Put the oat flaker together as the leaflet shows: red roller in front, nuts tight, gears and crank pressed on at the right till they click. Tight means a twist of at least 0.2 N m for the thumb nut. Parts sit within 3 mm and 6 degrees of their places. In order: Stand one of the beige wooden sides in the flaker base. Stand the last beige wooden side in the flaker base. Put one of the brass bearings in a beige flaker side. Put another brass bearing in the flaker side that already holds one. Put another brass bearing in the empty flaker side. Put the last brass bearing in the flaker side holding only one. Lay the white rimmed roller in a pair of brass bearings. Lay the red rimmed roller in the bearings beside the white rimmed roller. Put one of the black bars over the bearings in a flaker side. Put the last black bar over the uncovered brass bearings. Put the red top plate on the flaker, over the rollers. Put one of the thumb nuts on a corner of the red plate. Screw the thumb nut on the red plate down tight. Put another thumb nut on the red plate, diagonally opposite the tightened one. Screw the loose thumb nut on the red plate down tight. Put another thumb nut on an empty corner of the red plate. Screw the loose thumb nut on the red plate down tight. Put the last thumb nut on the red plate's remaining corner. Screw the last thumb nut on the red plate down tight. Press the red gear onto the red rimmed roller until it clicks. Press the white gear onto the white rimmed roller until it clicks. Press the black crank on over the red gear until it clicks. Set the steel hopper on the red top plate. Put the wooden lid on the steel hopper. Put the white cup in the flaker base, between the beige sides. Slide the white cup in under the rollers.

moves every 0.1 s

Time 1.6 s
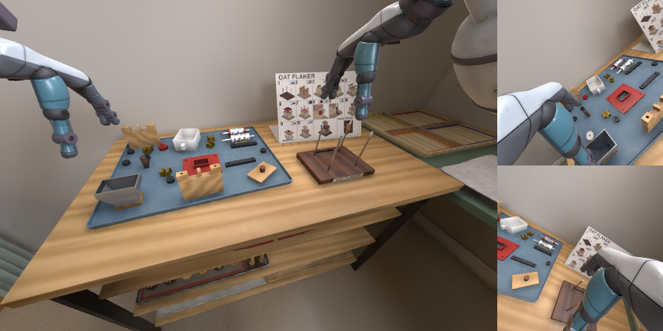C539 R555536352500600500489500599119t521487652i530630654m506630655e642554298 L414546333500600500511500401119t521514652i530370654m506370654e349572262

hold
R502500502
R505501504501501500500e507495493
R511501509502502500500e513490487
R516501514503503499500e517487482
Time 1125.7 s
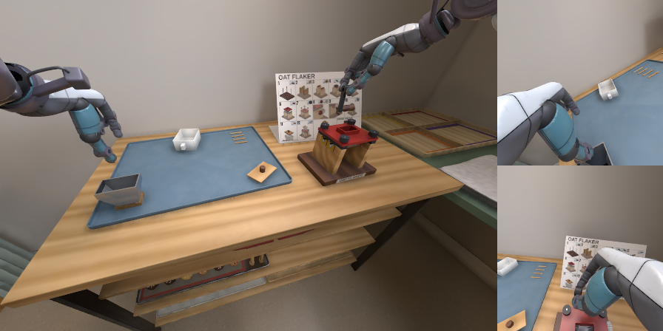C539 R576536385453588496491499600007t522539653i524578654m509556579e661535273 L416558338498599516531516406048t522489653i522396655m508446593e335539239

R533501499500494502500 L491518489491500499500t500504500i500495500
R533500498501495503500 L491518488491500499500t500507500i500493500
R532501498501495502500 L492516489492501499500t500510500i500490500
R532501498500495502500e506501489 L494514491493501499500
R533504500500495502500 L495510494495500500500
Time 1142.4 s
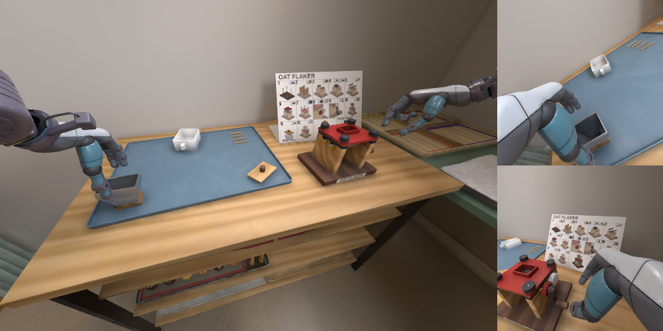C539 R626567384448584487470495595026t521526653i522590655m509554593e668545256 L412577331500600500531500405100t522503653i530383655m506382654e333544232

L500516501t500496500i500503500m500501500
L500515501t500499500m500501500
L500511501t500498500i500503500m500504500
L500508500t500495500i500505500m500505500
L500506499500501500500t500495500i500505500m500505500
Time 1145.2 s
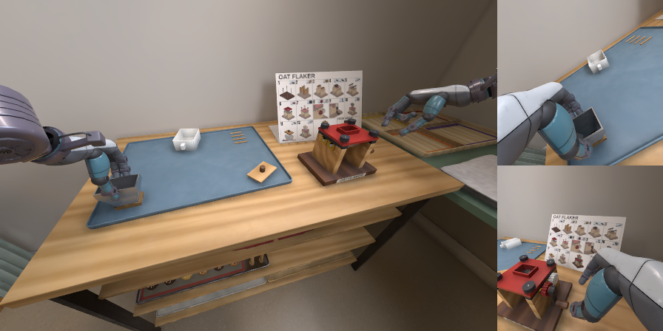C539 R626567384448584487470495595026t521526653i522590655m509554593e668545256 L412584331500600500530500405057t521483653i530406655m506406655e333546230

Lt500491499i500506499m500501499
Lt500489499i500506499m500503499
hold
Lt501490499i500507499m500504500
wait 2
L500499500
L501498500
L501496499
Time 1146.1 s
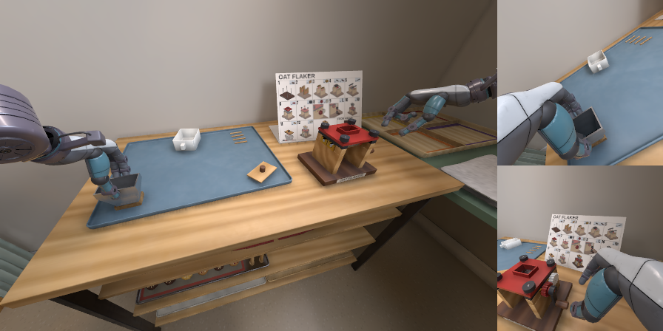C539 R626567384448584487470495595026t521526653i522590655m509554593e668545256 L412583331500600500530500405054t521481653i530407654m506407655e333546231

L500495499
L500494500
L500494500
L500493500
L499493500
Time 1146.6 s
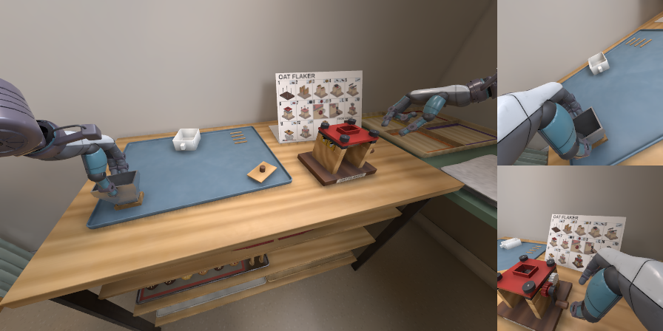C539 R626567384448584487470495595026t521526653i522590655m509554593e668545256 L412580331500600500530500405054t521481653i530407654m506407655e333545231

L499493500
L499494499
L500494499
L500494500
L500494500
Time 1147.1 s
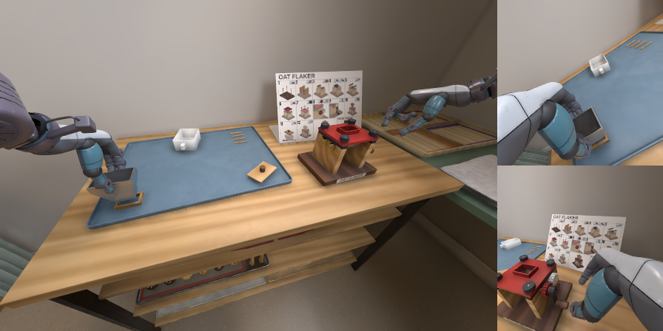C539 R626567384448584487470495595026t521526653i522590655m509554593e668545256 L412577331500600500530500405054t521481653i530407654m506407655e333545231

L501494500e500495501
L501493500
L501493500
L500494500
L500495500
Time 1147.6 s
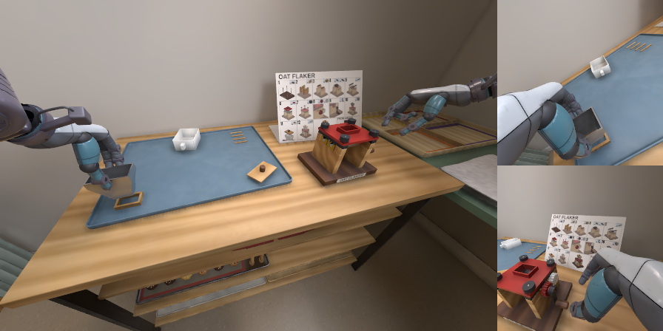C539 R626566384448584487470495595026t521526653i522590655m509554593e668545256 L412574331500600500530500405054t521481653i530407654m506407655e333543232

L500495500
L501495500
hold
hold
hold
L501496501
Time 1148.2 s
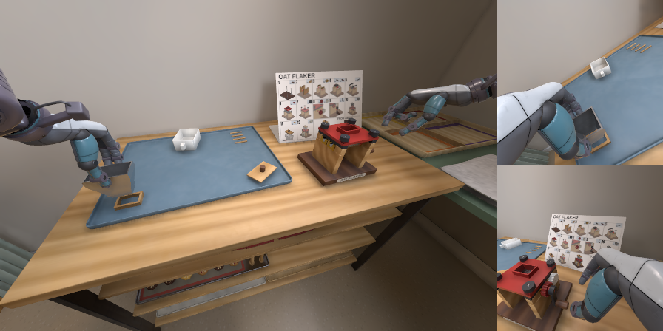C539 R626566384448584487470495595026t521526653i522590655m509554593e668545256 L412572331500600500530500405054t521481653i530407654m506407655e334542232

L503491501
L505484501
L508477501
L511471503
L514468505
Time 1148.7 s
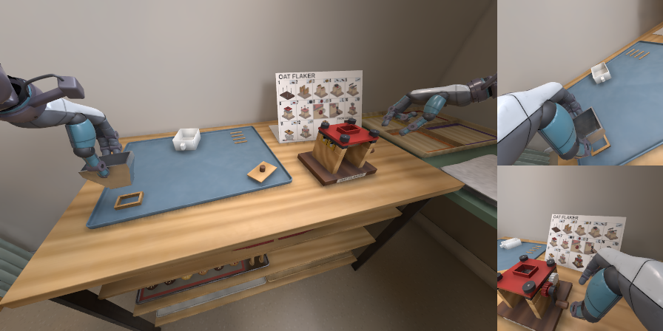C539 R626566384448584487470495595026t521526653i522590655m509554593e668545257 L415563332500600500530500405054t521481653i530407654m506407655e335540238

L516470507e509487526
L518475507
L519481506500500500500
L520486506
L521488506
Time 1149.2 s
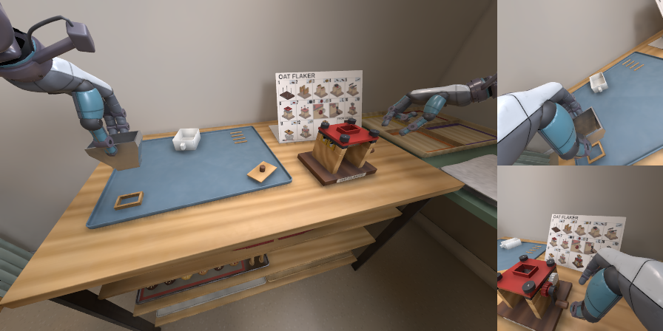C539 R626566384448584487470495595026t521526653i522590655m509554593e668545256 L425551335500600500530500405054t521481653i530407654m506407655e340535252

L523488508
L526489509e515490528
L528490510
L530490509
L531490509e520488530
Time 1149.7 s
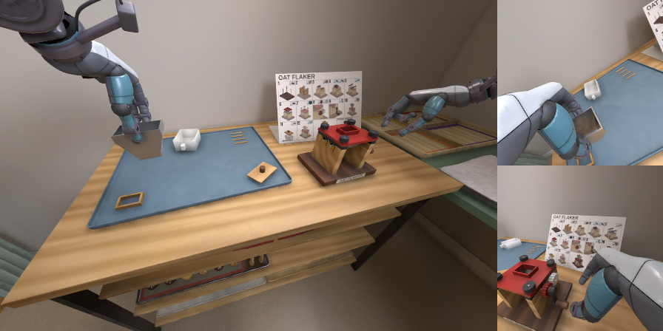C539 R626567385448584487470496595026t521526653i522590655m509554593e668545257 L438546340500600500530500405054t521481653i530407654m506407655e349531267

L532490510e520478524
Re500498500 L533490510e520476522
L534490509e522477523
L534493508e522475520
L534494509e524477520
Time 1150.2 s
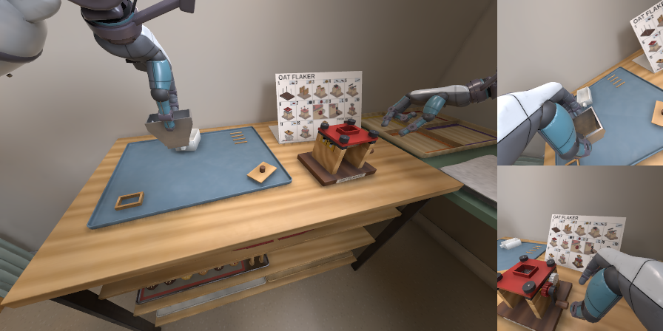C539 R626567384448584487470495595026t521526653i522590655m509554593e668545257 L456541345500600500530500405054t521481653i530407654m506407655e360519280

L534492510
L535492511
L535493511501500499500t499490499i499507499m501504499e528487522
L535495509e528476516
L535496508e527474513
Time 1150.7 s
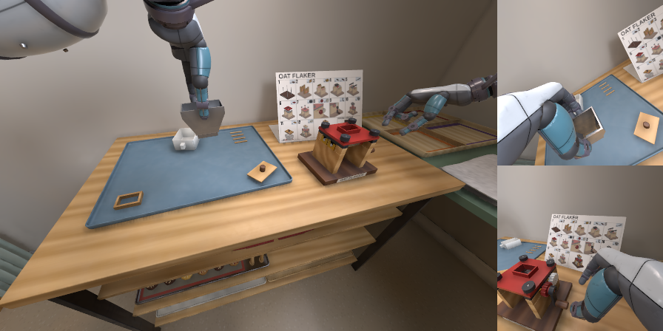C539 R626567384448584487470496595026t521526653i522590655m509554593e668544256 L474538350500600500530500405054t521481653i530407654m506407655e375509291

L534497508
L533498510
L532497510e528493517
L531496509
L531497508
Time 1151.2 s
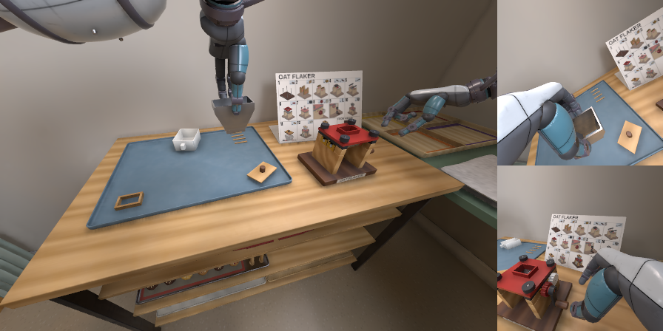C539 R626567384448584487470496595026t521526653i522590655m509554593e668545256 L492536355500600500530500405054t520481653i529407654m506407655e390504300

L532499508e529494514
L532499508t501490499
L533498507
L533498507
L532499507e530495510
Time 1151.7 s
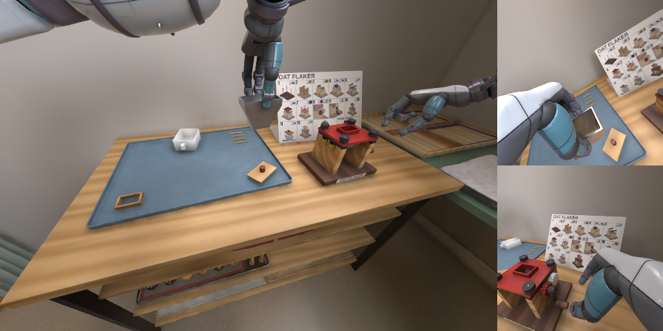C539 R626567384448584487470496595026t521526653i522590655m509554593e668545256 L509536360500600500530500405054t521481653i529407654m506407655e406501307

L531501507
L532501507
L532500507
L532499507e531495507
L533498507
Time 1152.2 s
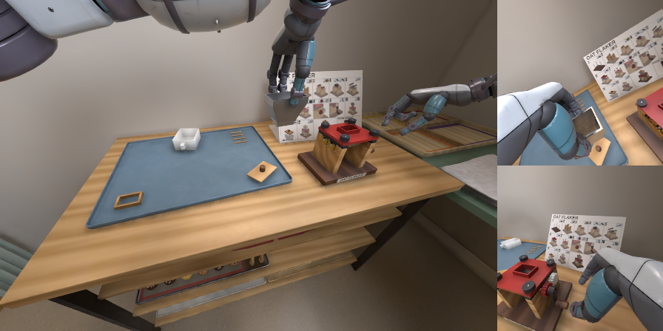C539 R626566384448584487470496595026t521526653i522590655m509554593e668544256 L526536364500600500530500405054t521481653i529407654m506407655e422499312

L534497507
L534499508
L533500509e533497503
L532500508
L531499507t502490499
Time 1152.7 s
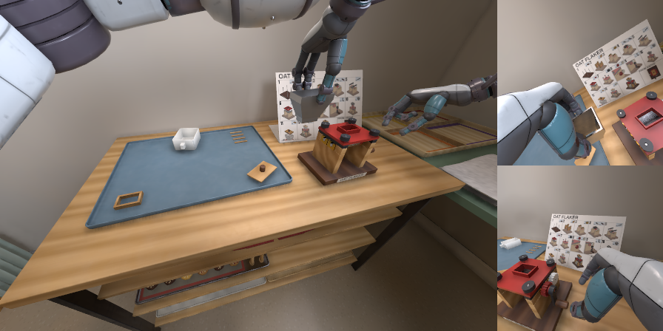C539 R626566384448584487470496595026t521526653i522590655m509554593e668544256 L543535368500600500530500405054t521481653i529407654m506407655e440497314

L531499507
L530501507e530490497
L531502507e531483493
L532500506
L532503505e533499497
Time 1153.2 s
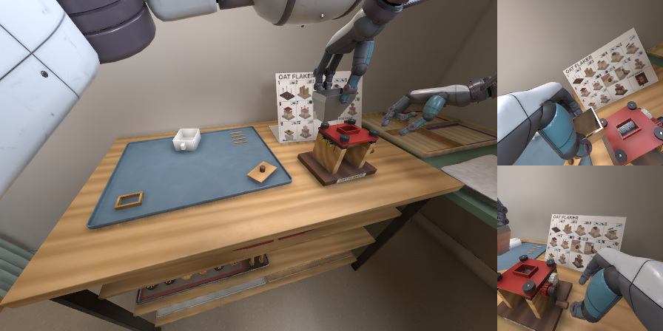C539 R626567384448584487470496595026t521526653i522590655m509554593e668545256 L558536372500600500530500405054t522481653i529407654m506407655e458494314

L531505507
L531506508
L530506508
L527506506e529505496
L523506505
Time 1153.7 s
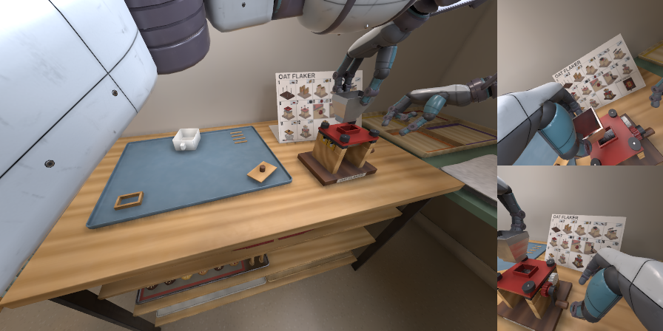C539 R626566384448584487470496595026t521526653i522590655m509554593e668544256 L576538376500600500530500405054t522481653i529407654m506407655e475497312

L517505504
L512503503
hold
hold
hold
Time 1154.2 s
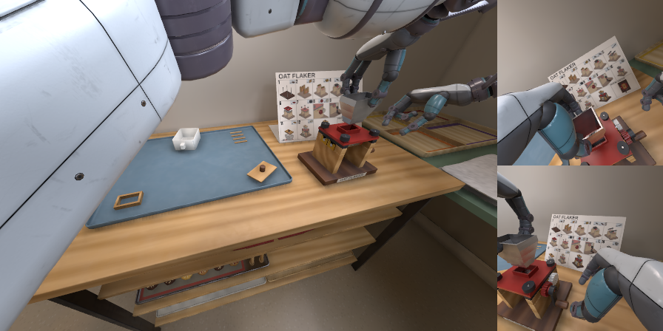C539 R626566384448584487470495595026t521526653i522590655m509554593e668544256 L581540377500600500530500405054t522481653i529407654m506407655e481498311

L500500500
hold
L501502499
L500504499
L500505499500500501500
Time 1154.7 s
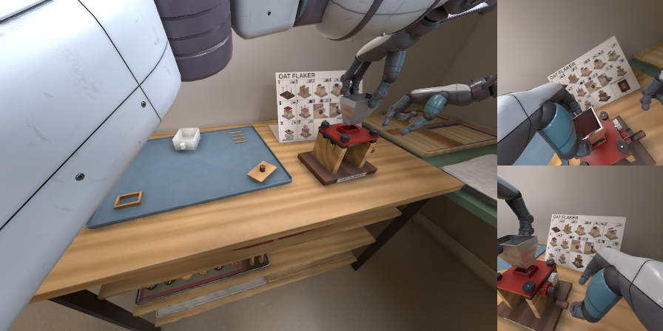C539 R626566384448584487470495595026t521526653i522590655m509554593e668544256 L581541377500600500530500405054t522481653i529407654m506407655e481499311

L500505500499501501500
L501505500
L500505500500501501500t499490499i501506500m499504499
L500504500
L500503499
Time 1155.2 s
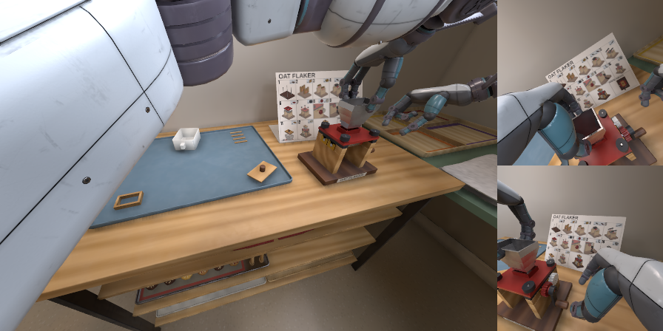C539 R626566384448584487470495595026t521526653i522590655m509554593e668544256 L581544377499600500529500404054t521481653i530407655m506407655e481500312

L500503499e499498500
L500503499
L500502500
L500503500
L500503501t501489499i499508499m500505500
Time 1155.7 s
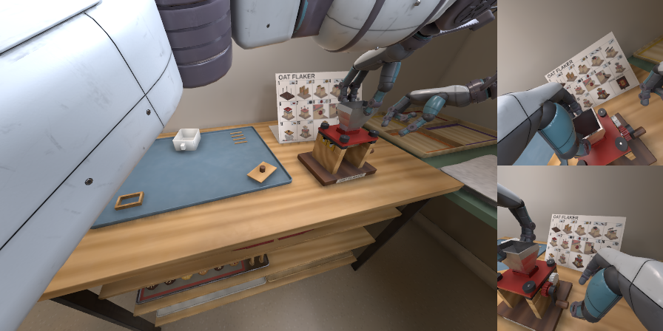C539 R626567384448584487470495595026t521526653i522590655m509554593e668545256 L581546377499600500529500404051t520479653i530409655m505408654e481501312

L500500500
hold
L500500500
hold
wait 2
L500500501
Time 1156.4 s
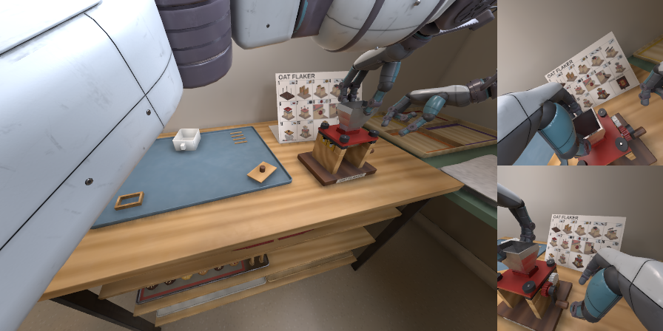C539 R626567384448584487470495595026t521526653i522590655m509554593e668545256 L581546377499600500529500404050t521480653i530409655m505409655e481501312

L500500502
L500500502
hold
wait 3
L500501501
hold
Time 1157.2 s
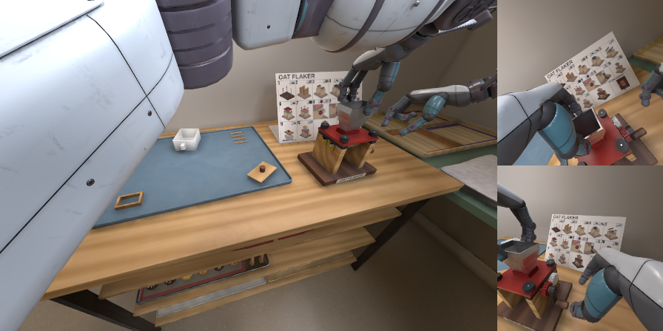C539 R626567384448584487470495595026t521526653i522590655m509554593e668545256 L581546377499600500529500404050t521480653i530409655m505409655e481501312

L500502500
hold
L500502500
hold
L500502500
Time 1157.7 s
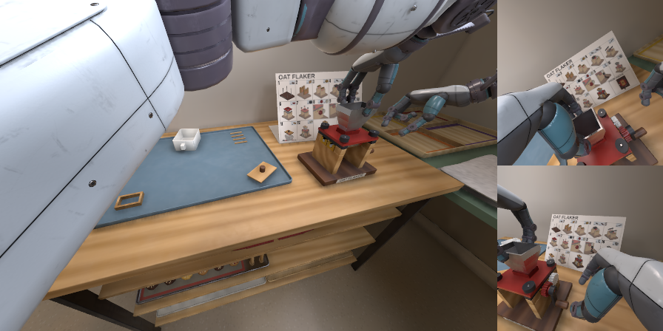C539 R626567384448584487470495595026t521526653i522590655m509554593e668545256 L581547378499600500529500404050t521480653i530409655m505409655e481502312

hold
L500502500
hold
L500502500
hold
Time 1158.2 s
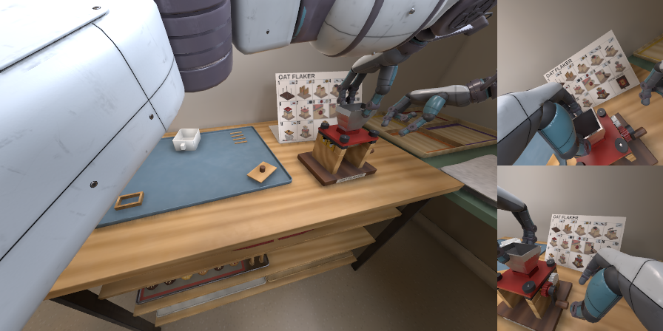C539 R626567384448584487470495595026t521526653i522590655m509554593e668545256 L581548378499600500529500404050t521480653i530409655m505409655e481502313

L499502500
hold
L500501500
L500501500
L500502500
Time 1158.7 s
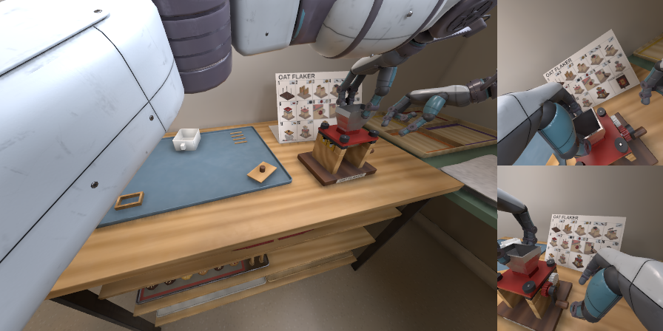C539 R626567384448584487470495595026t521526653i522590655m509554593e668545256 L581548378499600500529500404050t521480653i530409655m505409655e481502313

L500502500
hold
L500501500
L500500500
L500499500
L499499500
R500500500 L499498501
hold
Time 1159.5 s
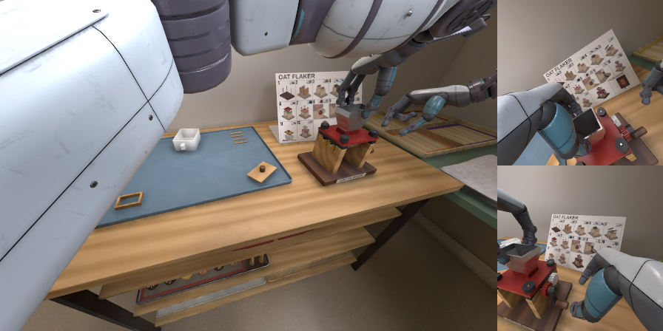C539 R626567384448584487470495595026t521526653i522590655m509554593e668545256 L581548378499600500529500404051t521480653i530409655m505409655e480502313

L500500501
hold
L500502500t499489499i501507499m501504498
hold
L500502500
